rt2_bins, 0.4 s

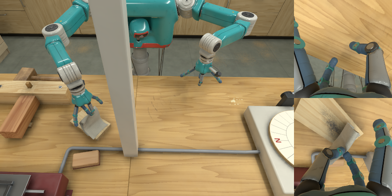R 629 -191 966, 13 14 -98, 52 83 19, 0, tips 0 -4 123, 75 0 122, 0 9 122, -75 0 122. L 421 331 979, 0 1 -100, 97 -22 0, 38, tips 0 26 123, 96 0 109, 0 -26 123, -95 0 110. Camera 1118 84 1642, -65 -2 -76, -3 100 0

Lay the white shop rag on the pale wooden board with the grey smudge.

0 109 97 92 114 143 127 255 128 128 128 128 128 128 128 128 128 128 128 128 128 128 128 128 128 128 177 128 128 128 128 128 128 128 128 128 128 128 128
